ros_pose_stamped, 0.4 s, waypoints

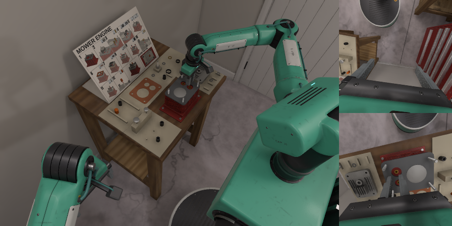R 498 -339 139, 0 0 -100, 3 100 0, 18. L 419 298 330, 0 0 -100, 0 100 0, 110. Base. Camera 181 337 971, 29 -47 -83, -82 -58 4
right_pose: {position: {x: 0.4981, y: -0.3394, z: 0.1390}, orientation: {x: -0.016, y: -1.000, z: 0.000, w: 0.000}}
right_gripper: {position: 0.0177}
left_pose: {position: {x: 0.4195, y: 0.2979, z: 0.3295}, orientation: {x: 0.000, y: -1.000, z: 0.000, w: 0.001}}
left_gripper: {position: 0.1100}
base: {forward: 0.0000, left: 0.0000, turn_left: 0.000}

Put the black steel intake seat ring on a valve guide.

right_pose: {position: {x: 0.5813, y: -0.3827, z: 0.1458}, orientation: {x: -0.181, y: -0.983, z: -0.001, w: 0.002}}
right_gripper: {position: 0.0417}
left_pose: {position: {x: 0.4197, y: 0.2981, z: 0.3294}, orientation: {x: 0.000, y: -1.000, z: 0.000, w: 0.000}}
base: {forward: 0.0006, left: 0.0002, turn_left: 0.000}
